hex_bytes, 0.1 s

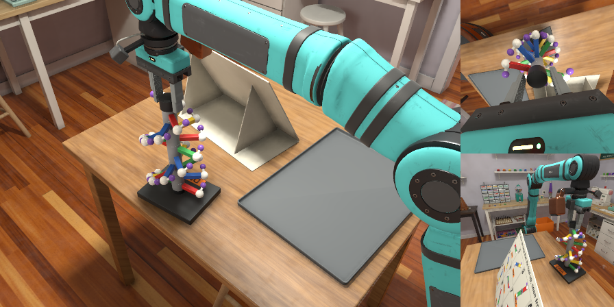R -131 484 714, 0 100 0, -74 1 67, 49. Camera 1524, 0 66 75, 100 0 0

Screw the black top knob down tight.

7FD7F67F77EE80059A8D0
